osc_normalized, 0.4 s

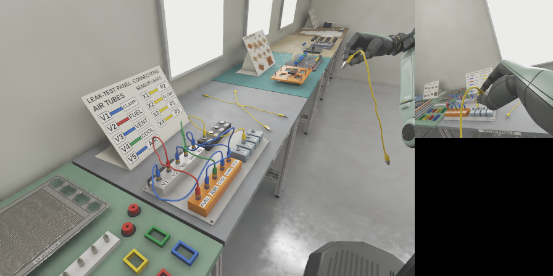R 394 -131 1201, 30 84 -45, 93 -14 35, 0, tips 19 42 148, 22 67 150, 9 54 75, -14 52 67. Base. Camera 374 808 1410, 45 -70 -55, -85 -53 -2

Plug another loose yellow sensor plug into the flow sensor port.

[0.138, 0.288, -0.485, -0.029, 0.070, -0.067, 1.00, 0.010, 0.001, 0.000, 0.000, 0.000, 0.000, 0.000, 0.000, 0.000, 0.000, 0.000, 0.000, 0.000, 0.000, 0.000]
